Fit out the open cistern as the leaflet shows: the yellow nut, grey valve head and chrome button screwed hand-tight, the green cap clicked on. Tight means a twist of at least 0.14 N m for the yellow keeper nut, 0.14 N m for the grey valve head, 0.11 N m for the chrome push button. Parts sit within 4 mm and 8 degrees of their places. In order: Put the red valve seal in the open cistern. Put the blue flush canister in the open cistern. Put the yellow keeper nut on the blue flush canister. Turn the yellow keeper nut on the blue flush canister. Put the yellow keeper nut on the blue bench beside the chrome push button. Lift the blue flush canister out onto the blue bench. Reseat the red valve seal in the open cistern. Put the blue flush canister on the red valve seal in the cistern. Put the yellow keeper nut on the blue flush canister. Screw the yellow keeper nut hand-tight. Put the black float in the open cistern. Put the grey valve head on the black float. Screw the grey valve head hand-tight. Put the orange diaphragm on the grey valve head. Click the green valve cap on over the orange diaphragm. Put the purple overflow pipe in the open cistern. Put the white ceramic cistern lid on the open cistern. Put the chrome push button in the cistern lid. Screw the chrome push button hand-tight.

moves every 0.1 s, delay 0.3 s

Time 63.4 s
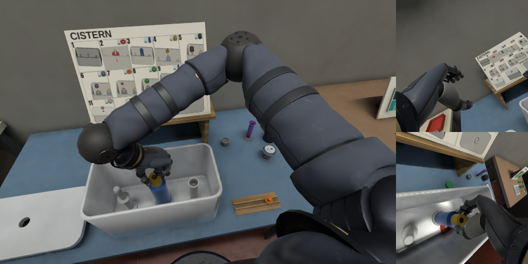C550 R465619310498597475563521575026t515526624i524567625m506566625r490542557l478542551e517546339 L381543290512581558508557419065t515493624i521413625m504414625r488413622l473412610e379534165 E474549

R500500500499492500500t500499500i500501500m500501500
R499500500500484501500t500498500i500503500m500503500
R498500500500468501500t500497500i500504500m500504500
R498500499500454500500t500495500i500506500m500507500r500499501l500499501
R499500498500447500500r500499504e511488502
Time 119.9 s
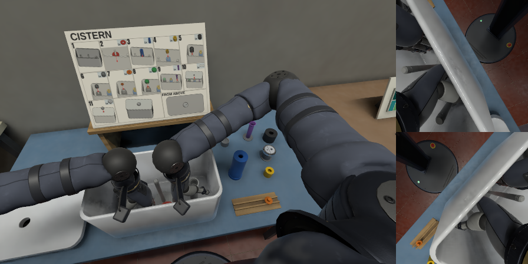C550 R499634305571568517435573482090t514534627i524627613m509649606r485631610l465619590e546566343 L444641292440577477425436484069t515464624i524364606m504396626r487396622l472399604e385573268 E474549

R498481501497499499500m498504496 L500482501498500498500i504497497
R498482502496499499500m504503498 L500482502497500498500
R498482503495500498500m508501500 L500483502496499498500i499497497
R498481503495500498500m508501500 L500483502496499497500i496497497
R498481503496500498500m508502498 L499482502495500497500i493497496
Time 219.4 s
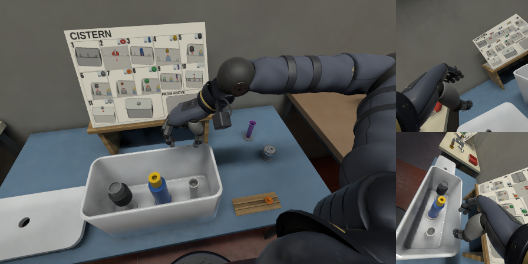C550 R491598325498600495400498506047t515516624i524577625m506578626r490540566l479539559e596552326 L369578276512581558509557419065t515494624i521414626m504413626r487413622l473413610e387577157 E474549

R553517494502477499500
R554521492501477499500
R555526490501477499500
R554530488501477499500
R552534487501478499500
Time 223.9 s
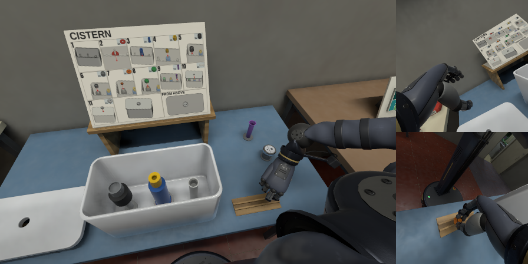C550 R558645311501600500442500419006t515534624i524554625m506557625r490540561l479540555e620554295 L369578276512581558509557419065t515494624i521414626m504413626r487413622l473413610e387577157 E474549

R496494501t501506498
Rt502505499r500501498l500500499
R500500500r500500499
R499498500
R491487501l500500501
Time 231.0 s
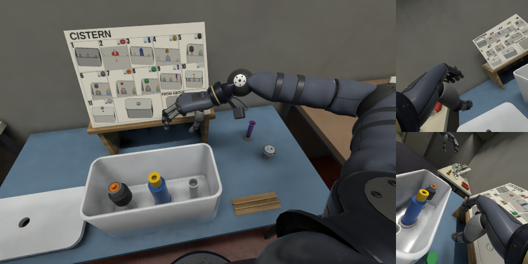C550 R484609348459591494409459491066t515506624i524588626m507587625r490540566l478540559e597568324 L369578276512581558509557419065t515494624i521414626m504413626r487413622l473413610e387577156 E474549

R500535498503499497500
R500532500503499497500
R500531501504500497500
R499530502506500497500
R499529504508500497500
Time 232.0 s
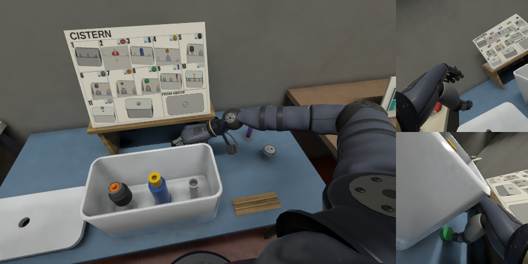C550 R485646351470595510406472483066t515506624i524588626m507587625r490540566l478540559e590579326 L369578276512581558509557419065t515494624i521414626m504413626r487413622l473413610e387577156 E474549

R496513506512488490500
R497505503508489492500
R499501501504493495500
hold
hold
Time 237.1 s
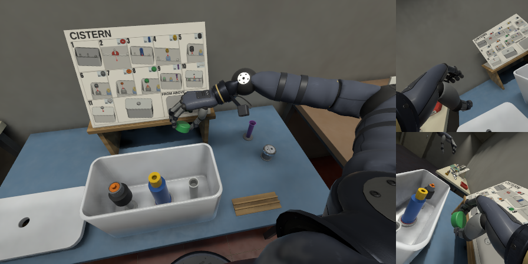C550 R483604347459591492410458488039t514520624i524574626m507573625r490543556l478542551e595566325 L369577276512581558508557419065t515494624i521414626m504413626r487413622l473413610e386577157 E474549

R453497457514472495500e446497529
R453500456515472497500e442497525
R454504455515472499500t502525493i498487497m499488497e439499520
R455508456515472500500t502524494i498488497m499489497e436498515
R456515458515472501500t502527493i498486497m499487497e435500509
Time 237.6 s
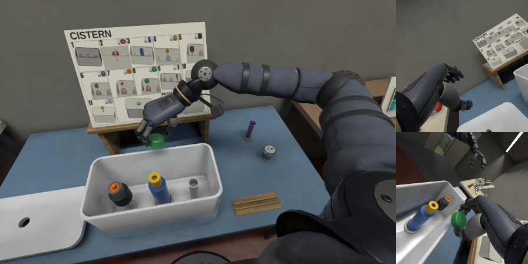C550 R461602327470595496424474441039t514520624i524574626m507573625r490543556l478542551e570565339 L369578276512581558509557419065t515494624i521414626m504413626r487413622l473413610e387577156 E474549

R459519462513474501500t502530491i499485496m500486495
R469522472509480500500t503531490i499484496m500485495
R481521483506487500500
R492513492503494500500
Rt502523494i498489498m500489497
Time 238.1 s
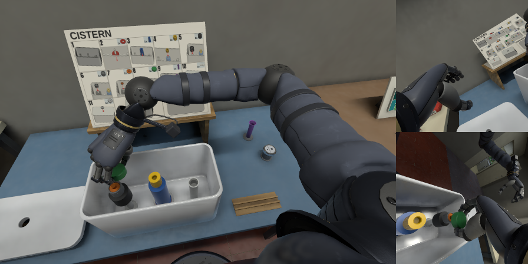C550 R439610307470595505460493408038t514520624i524573625m506573625r490543556l478542551e537566343 L369578276512581558509557419065t515494624i521414626m504413626r487413622l473413610e387577157 E474549

Rt502522495m500490497
hold
R500501500
R500505500
R501509500501500501500
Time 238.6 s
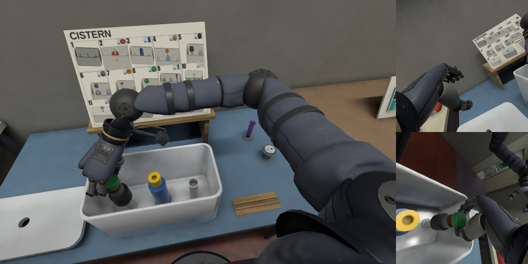C550 R437614305470595506465495406038t514520624i524574625m507573625r490543556l478542551e533568342 L369578276512581558508557419065t515494624i521414626m504413626r487413622l473413610e387577156 E474549

R501510500
R501510500
R500510500
R500511500
R500511500
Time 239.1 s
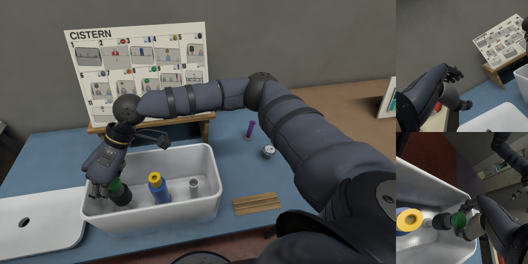C550 R437618305469595507465496406039t514520624i524573625m507573625r490543556l478542551e534570342 L369578276512581558509557419065t515494624i521414626m504413626r487413622l473413610e387577156 E474549

R500510500
R501509500500500499500t503525493i499488497m499488496
R500508501t504528492i499486497m499487496
Rt505531491i499485497m500486496
hold
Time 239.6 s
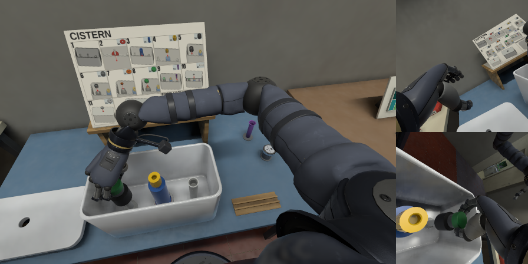C550 R436621305469595507465495406038t513520624i523573625m506573625r490543556l478542551e533572342 L369577276511581558508558419065t515494624i521414626m504413626r487413622l473413610e386577157 E474549

R500507501
R500503501
R500500501
R500498501e499495501
R501498500
R501498500t504527492i498486497m499487496
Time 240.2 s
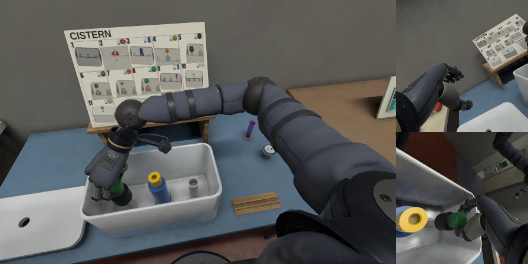C550 R437620305469595507465495406038t513520624i524573625m507573625r490543556l478542551e534572342 L369578276512581558509557419065t515494624i521414626m504413626r487413622l473413610e387577157 E474549

Rt504524493i498487497m499488496
Rt503523494i498488497
Rt504526493i498486497m500487496
Rt503521495i498489498m500490497
R500499500t501507499i500496499m500496499
R500500500t500499500i500501500m500501500
Rt500498500i500502500m500502500
Rt500497500i500503500m500503500
Rt500496500i500504500m500504500
R501497500t500492500i500508500m500508500r500498504l500499504
R503484501500501500500i500506500r500499504l500499503
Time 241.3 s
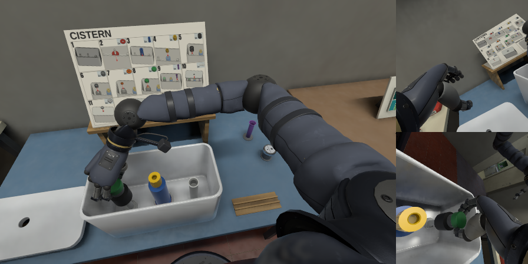C550 R437620305470595507465496406043t514518624i524576626m507575625r490543556l478542551e533571342 L369578276512581558508557419065t515494624i521414626m504413626r487413622l473413610e387577157 E474549

R508472505500503500500t501496500r500498507l501498506
R523470516501508501500t501499500i499500500l500499503
R539475527501514502500r500499505l500500503e553481504
R549482533501517501500r500500502l500500502e563484499
R552488534500518500500r500500502e565488493
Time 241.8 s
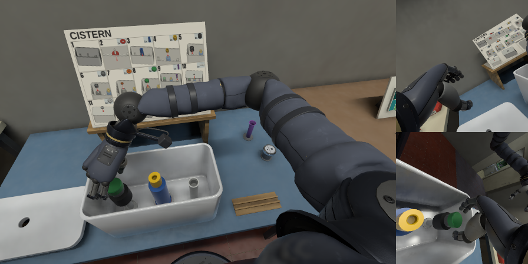C550 R439612306470595508462496407059t515510624i524583626m507583625r490540562l478540556e540566343 L369578276512581558509557419065t515494624i521414626m504413626r487413622l473413610e387577157 E474549

R552493534500518500500e564491487
R551495534499518499500l501500501
R551497534498518498500
R552499534497518497500
R552501535497518496500
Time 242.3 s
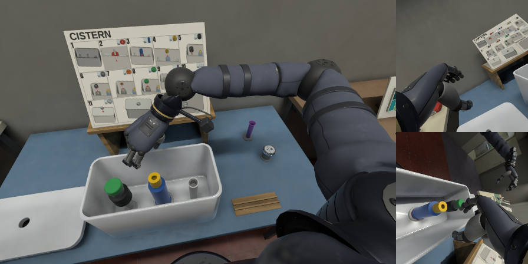C550 R466605325472594519435496424058t515510624i523583626m507584625r490540566l478539559e574560338 L369578276512581558509557419065t515494624i521414626m504413626r487413622l473413610e387577156 E474549

R551502536496518496500e539494474
R550504536494518496500e533494475
R550505536493518496500e529494476
R550507536492518496500
R551509537491518495500
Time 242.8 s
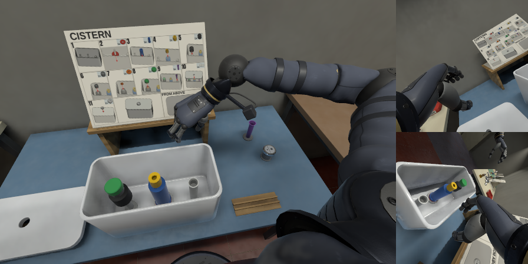C550 R494605343484597520413496451058t515510624i523583626m507584625r490540566l479539559e598558324 L369578276512581558509557419065t515494624i521414626m504413626r487413622l473413610e387577156 E474549

R550511537490518496500
R550513537489517497500
R549515537488517497500
R549518537487518497500
R548522537485517498500
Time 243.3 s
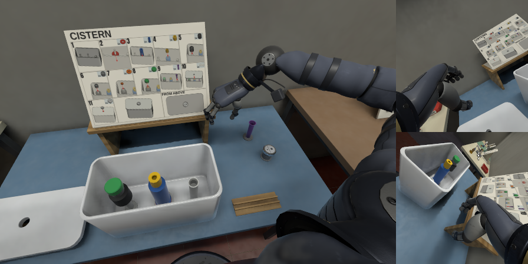C550 R521610363495600506402496483058t515510624i523583626m507584625r490540566l479539559e607557316 L369578276512581558509557419065t515494624i521414626m504413626r487413622l473413610e387577156 E474549

R546527536485516500500e488505513
R541533533486515501500e482509518
R536537529488514500500
R524538518492509500500
R512531510496505500500
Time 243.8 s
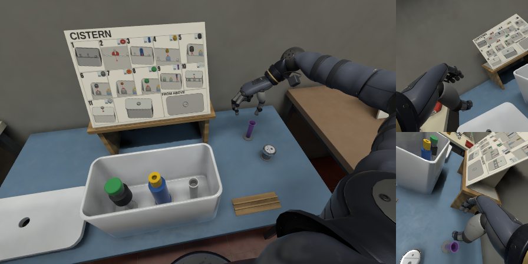C550 R547621381495598480401498515058t515510624i523583626m507584625r490540566l479539559e602560320 L369577276512581558509557419065t515494624i521414626m504413626r487413622l473413610e387577156 E474549

R504518503
hold
R499500500
hold
R500502500t500504500i500496500m500496500
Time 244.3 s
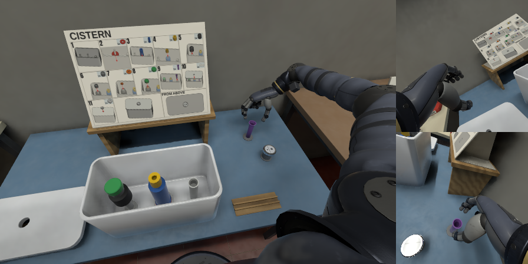C550 R556636388491595470404499527058t515510624i523583626m507584625r490540566l479539559e595567325 L369578276512581558509557419065t515494624i521414626m504413626r487413622l473413610e387577156 E474549

R500511500t500508500i500497500r500500499
R500522499499500500500t500503500r500501500
R500526499t500509499i500495499m500496499r500500499
R501524500t500499500i500499500m500499500r500500501
R501514500
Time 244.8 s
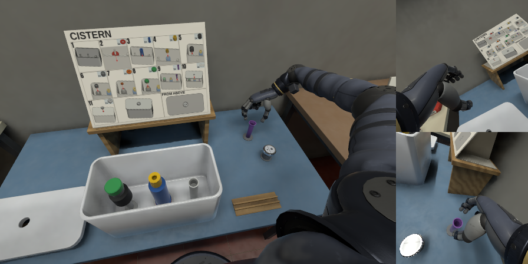C550 R556639388491595471404500526050t515515624i523580626m507580625r490540566l479539559e593569326 L369578276512581558509557419065t515494624i521414626m504413626r487413622l473413610e387577156 E474549

R500505500
hold
hold
R500501500t500504500i500496500m500496500
R500502500t500512500i500488500m500488500
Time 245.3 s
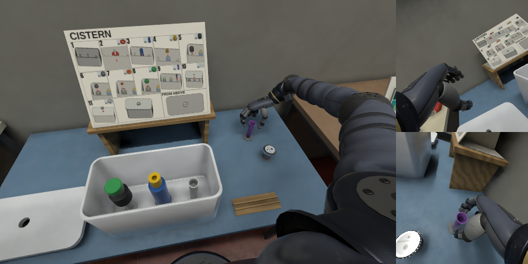C550 R556647388491595470404500526049t515515624i523579626m507579625r490540567l479539560e591573327 L369578276512581558509557419065t515494624i521414626m504413626r487413622l473413610e387577156 E474549

Ri500488500m500488500
Rt500511500i500487500m500488500
Rt500510500i500494500m500495500
Rt500505500i500494500m500495500
Rt500501500m500496500
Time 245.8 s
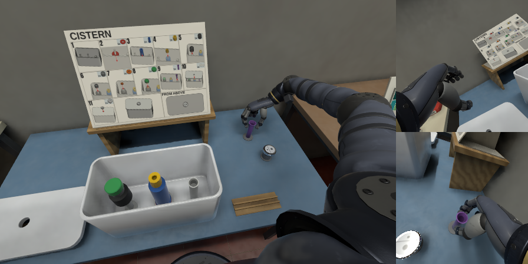C550 R556648388492595470404500527024t515526624i523566626m507566625r490540567l479539560e591573327 L369578276512581558509557419065t515494624i521414626m504413626r487413622l473413610e387577156 E474549

Rt500504498i500496498m499496498r500500499
R500499499t501512496i499494497m499495497r500500497l500500497
R500492499t502517494i499493497m499494496
R500483500r500500497
R500473500i499493498m500493498r500500497l501501498
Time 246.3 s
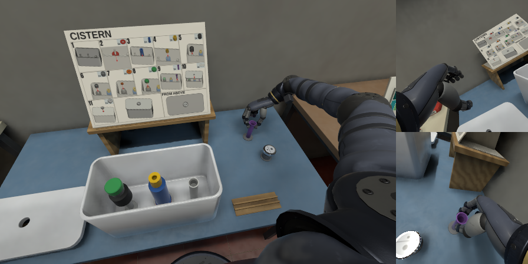C550 R556648387492595470404500526015t515530624i524560625m506561625r490540565l479540559e591573327 L369578276512581558509557419065t515494624i521414626m504413626r487413622l473413610e387577156 E474549

R498467498500499500500t501514496r500500497l501501498e511482496
R491464491499497499500i498492498r500500497l501501498
R483464484497494499500r500500497l500500498
R481471483497494500500
R485479486498495500500r500501497l500500498
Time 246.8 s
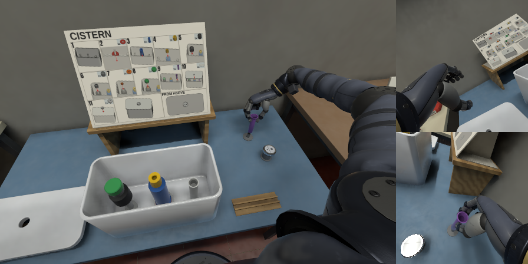C550 R554634386493595470403500525014t515532624i524560625m506561625r490540561l479541555e596565324 L369578276512581558508557419065t515494624i521414626m504413626r487413622l473413610e387577156 E474549

R492489492499497500500
R497497497
Rt500515495r500501499l500501499
hold
R499498499
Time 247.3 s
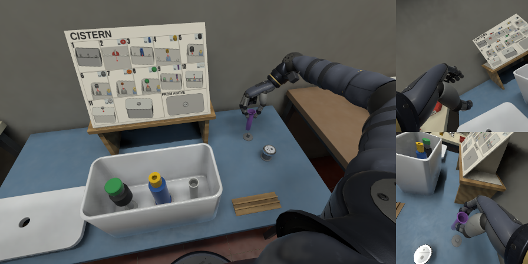C550 R548624380496594466402502517014t515532624i523560625m506561625r490541557l479541552e599562323 L369578276512581558509557419065t515494624i521414626m504413626r487413622l473413610e387577156 E474549

R491490491499499500500m500493497r499501499
R481480482498498500500
R471470474496495499500
R464464468495493498500
R460461466495490499500e497489504
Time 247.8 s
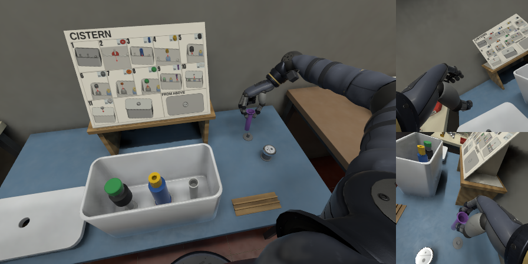C550 R544620376496594465401502516014t515532624i523560625m506561625r490542556l478542551e601561321 L369578276512581558509557419065t515494624i521414626m504413626r487413622l473413610e387577156 E474549

R460462465496488500500e492488509
R461462464497486501500
R461463463499484502500
R461466461502482503500
R460471457504481504500
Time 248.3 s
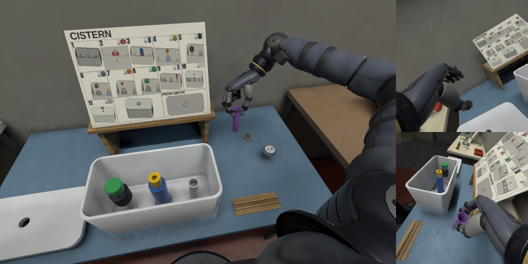C550 R524600358505591459400504496014t515532624i523560625m506561625r489542556l478542551e599555324 L369578276512581558509557419065t515494624i521414626m504413626r487413622l473413610e387577156 E474549

R460481453505480505500
R462492450505479506500e482497512
R466510450504479506500e480501514
R470526453503480505500
R478542461502483503500
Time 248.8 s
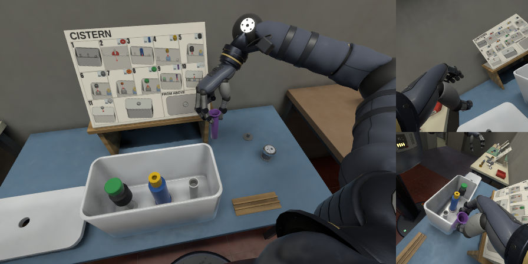C550 R503588334512594469408499461014t515532624i523560625m506561625r489542556l478542551e590553330 L369578276512581558509557419065t515494624i521414626m504413626r487413622l473413610e387577157 E474549

R485549470501487501500
R491545481500492500500
R496535491500496500500e492511503
R499519497
R500506499
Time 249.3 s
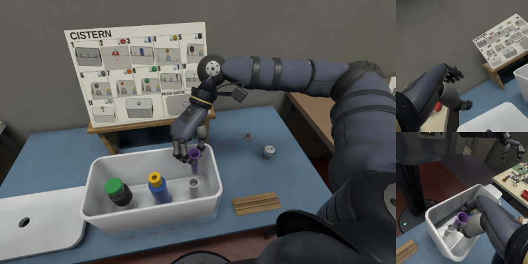C550 R493608315516596476423497437014t515532624i523560625m506561625r489542556l478542551e580561336 L369578276512581558509557419065t515494624i521414626m504413626r487413622l473413610e387577156 E474549

hold
hold
R501506500501500500500
R501512499502500500500
R501518499
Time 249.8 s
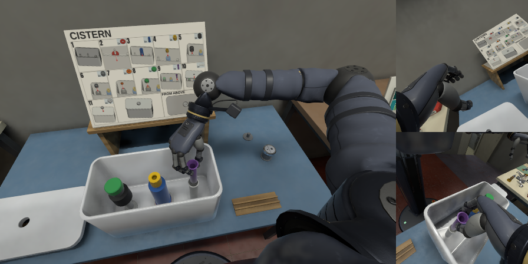C550 R492612315516596477423497436014t515532624i523560625m506561625r489542556l478542551e579562336 L369578276512581558509557419065t515494624i521414626m504413626r487413622l473413610e387577156 E474549

R500522500
R500522500
R501518500
R501510500
hold
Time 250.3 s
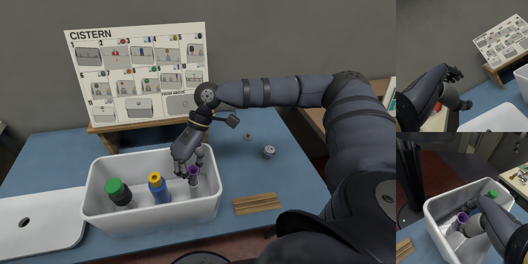C550 R492622315516596478423498436014t515532624i523560625m506561625r489542556l478542551e579566336 L369578276512581558509557419065t515494624i521414626m504413626r487413622l473413610e387577156 E474549

hold
hold
Rt501510497i499494498m500494498r500501500 L501507504502501502500
Rt500504499i500498499m500498499 L502514507505503504500
Rt500499500i500501500m500501500r500499500 L503521512507505507500
